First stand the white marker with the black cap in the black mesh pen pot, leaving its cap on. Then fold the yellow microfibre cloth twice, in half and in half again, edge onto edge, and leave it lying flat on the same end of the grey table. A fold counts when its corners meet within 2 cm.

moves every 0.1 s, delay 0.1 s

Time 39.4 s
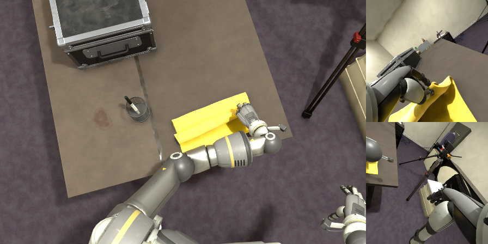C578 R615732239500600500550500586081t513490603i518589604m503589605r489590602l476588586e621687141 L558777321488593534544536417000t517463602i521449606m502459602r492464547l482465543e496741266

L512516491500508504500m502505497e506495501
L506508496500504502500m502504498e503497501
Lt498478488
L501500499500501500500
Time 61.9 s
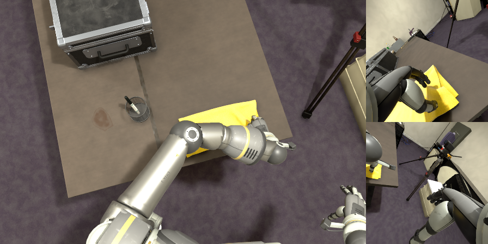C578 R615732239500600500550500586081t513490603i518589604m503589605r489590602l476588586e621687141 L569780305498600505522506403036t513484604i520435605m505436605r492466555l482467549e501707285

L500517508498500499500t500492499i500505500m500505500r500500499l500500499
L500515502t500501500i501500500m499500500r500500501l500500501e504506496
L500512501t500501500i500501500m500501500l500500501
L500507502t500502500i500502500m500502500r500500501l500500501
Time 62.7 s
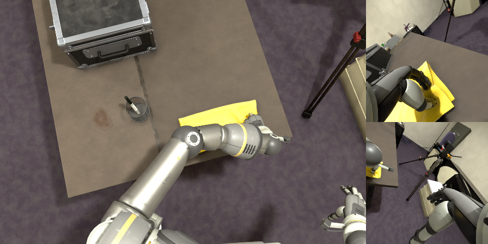C578 R615732239500600500550500586081t513490603i518589604m503589605r489590602l476588586e621687141 L569790310500600501522501402023t513478604i520442605m505441605r492466555l482467550e502713283

L499500505t501489497i500506499m500506499r500500498l501499498
L500500504t501493498i500505499m500505499r500500498
L500500502t501494498i500505499m500505499r500500498l500500498
L500500501t501493498i500505499r500500498l500500498
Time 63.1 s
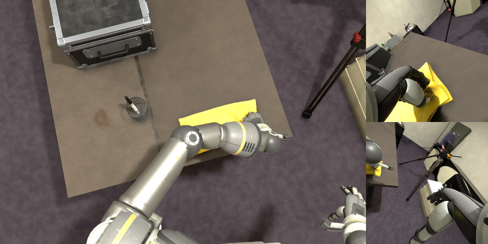C578 R615732239500600500550500586081t513490603i518589604m503589605r489590602l476588586e621687141 L569790312500600501522501402004t514465601i519448604m505448603r492466552l483466547e502713283

Li499505499m500505499r500500498
Lt501492497i499506498r500500498l500500498
Lt500491497m499506498r500500498
Li500506498r500499498l500499498
hold
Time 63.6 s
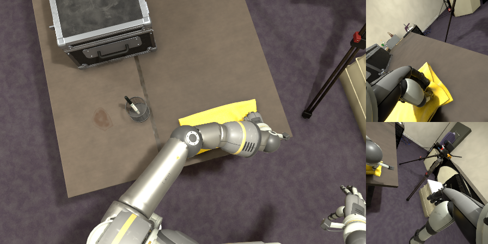C578 R615732239500600500550500586081t513490603i518589604m503589605r489590602l476588586e621687141 L569790312500600501522501402003t514465602i519449604m505450604r492467549l482467544e502713283

Li499507498
Lt501490496m500506498r500499499l500499499
L499498501
L497493504
L496489507r499499499
L496487507
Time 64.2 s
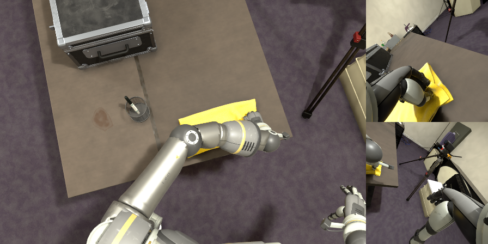C578 R615732239500600500550500586081t513490603i518589604m503589605r489590602l476588586e621687141 L568789312500600501522501402003t514465602i519449604m505450604r492465547l482465543e501712284

L497489506
L498494504
L499498501
Lt501489496
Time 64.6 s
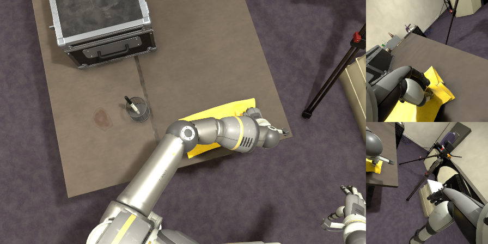C578 R615732239500600500550500586081t513490603i518589604m503589605r489590602l476588586e621687141 L567785315500600501522501402003t514465602i519449604m505450604r491464547l482465543e499709286

hold
Lm500506497
L500502499i499508498m500507497
L502507497
L504512494
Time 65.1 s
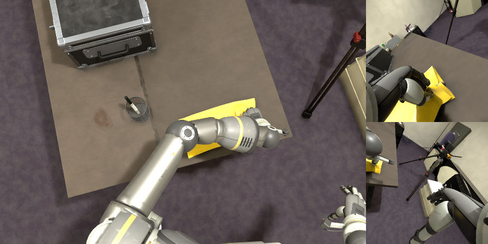C578 R615732239500600500550500586081t513490603i518589604m503589605r489590602l476588586e621687141 L567785315500600501522501402002t514465602i519449605m505450604r491464547l482465543e499710286

L505514492t501488495
L505511493t501489495
L503506494t500494498i500505498m500504498r500500502l501501502
L502502495t499504501i501500500m500499500r500502507l501501503
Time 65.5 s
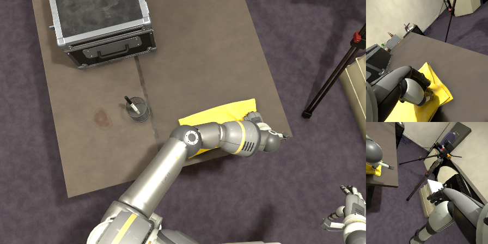C578 R615732239500600500550500586081t513490603i518589604m503589605r489590602l476588586e621687141 L568790312500600501522501402002t514465603i519450605m505450604r491464547l482465543e501713283

L501501494t499512502i501494500m500494501r500502508l501502506
L501501494t499510502i500497500m500497501e503497500
L501501495t499512501i500494500m500494500r500500503
L501500496i500498500m501497500
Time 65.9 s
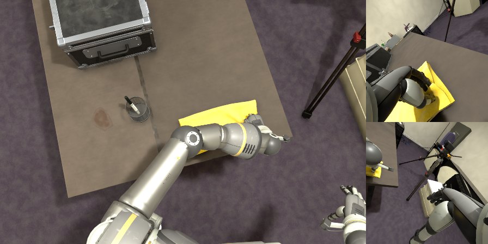C578 R615732239500600500550500586081t513490603i518589604m503589605r489590602l476588586e621687141 L569790310500600502522501402015t513474604i520446605m505446605r491466554l482467548e502713283

L500501496t500509500i500495500m501494500l500500501
L501500496t500511500i499492500m500491500l500500501
Lt500513500i499489500m500489500
L500498499i499491500m500491500
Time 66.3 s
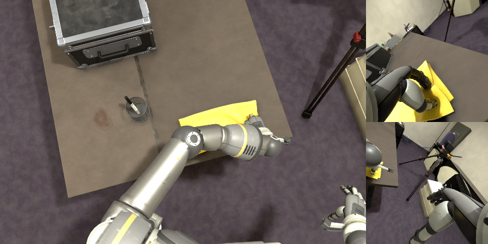C578 R615732239500600500550500586081t513490603i518589604m503589605r489590602l476588586e621687141 L569790308500600501522501402033t512484604i520439605m506438605r491466555l482467550e502713283

L499490501t500507499i500494500m500497500
L498481501i500496500m500498500
L496474500t501490500i500503500m500503500
L494472498t501481499i500508500m500507499r500500498l500500498
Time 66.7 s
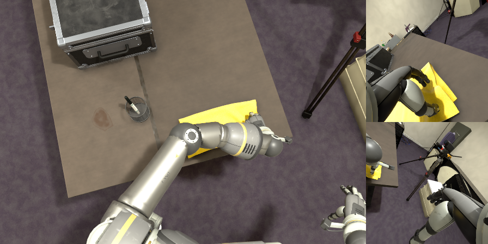C578 R615732239500600500550500586081t513490603i518589604m503589605r489590602l476588586e621687141 L569785308500600501522501402048t512492604i519431605m506433605r491466555l482467550e501710284

L494475498t500498501i501501500m500502500r500500501l500500501
L495482499t500501500i501502500m500501500r500500501l500500501e495487507
L497491500
L499497500t500501500
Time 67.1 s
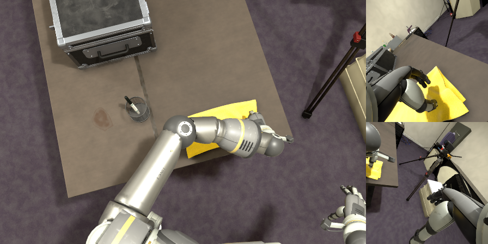C578 R615732239500600500550500586081t513490603i518589604m503589605r489590602l476588586e621687141 L567775308500600501522501402036t513485604i520435605m506436605r491466556l482467550e497704288

hold
hold
L506508495503500501500t500501500i500499500m500499500
L511517489505501501500t500502500i500498500m500498500
L515525484506501502500t500503500
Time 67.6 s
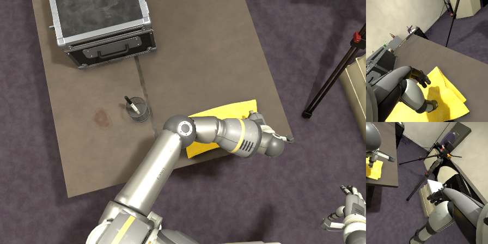C578 R615731239500600500550500586081t513490603i518589604m503589605r489590602l476588586e621687141 L567776307500600503522503402036t513485604i520436605m506436605r491466556l482467550e498704288

L515525486506501501500t500502500i500498500
L511522489504500501500m500499500e513523481
L506517494502500500500e505523486
L502515497501500500500e501519491
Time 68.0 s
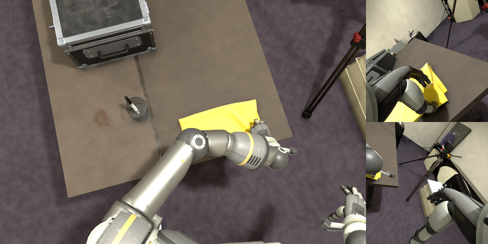C578 R615732239500600500550500586081t513490603i518589604m503589605r489590602l476588586e621687141 L573786302498599510521511403041t513487604i520434605m506434605r491466556l482467550e506713280

L501513499t500498500i500502500m500501500e500513494
L500508502t500499500i500501500e498509497
L499501504499500500500t501491499i499504500m500503500r500500499l500500499e496505500
L498500506497500499500t501484497i499507499m499507498r500500497l501500498
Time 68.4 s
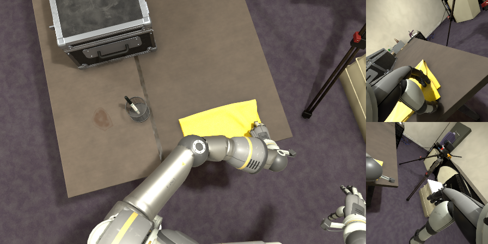C578 R615732239500600500550500586081t513490603i518589604m503589605r489590602l476588586e621687141 L574791301498599511521511403039t512487604i520435605m506434605r491466556l482467550e506719277

L499500506496500499500t502478495i499510498m499510498
L499499506496500499500t501482495i499510498m499509498l501500498
L499499506497500499500t501488497i500508499m500508499r500500498l501500498
L499500506497500499500t500493498i500507499m500506499r500500498
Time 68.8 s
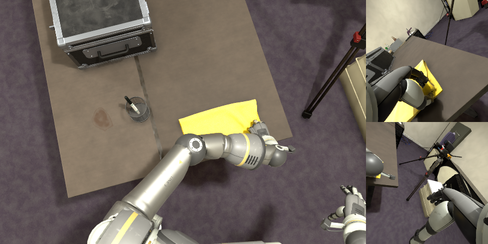C578 R615732239500600500550500586081t513490603i518589604m503589605r489590602l476588586e621687141 L573791303499600506521506402010t514467600i519444604m505444603r491466553l482467548e504719278

L499500505i500506499m500505499r500500498l500500498
L499500503t500494498i499506499m500505499r500500498l500500498
L499500502m500505499r500500498
Lt500493498i499506499m500506499r500500498l500500498
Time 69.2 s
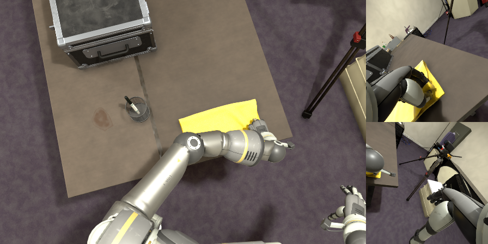C578 R615732239500600500550500586081t513490603i518589604m503589605r489590602l476588586e621687141 L573791305499600504521504402002t514463600i519449603m505448603r492466551l482467546e503719279

Lt501492498i500506499r500499498
Lt501491497i500507498m500506498l500499499
Lt501490497i500508498m500507498r500499498l500499499
Lt500490496
Lr500499499l500499499
L500499501t500488495i498509497m500508497
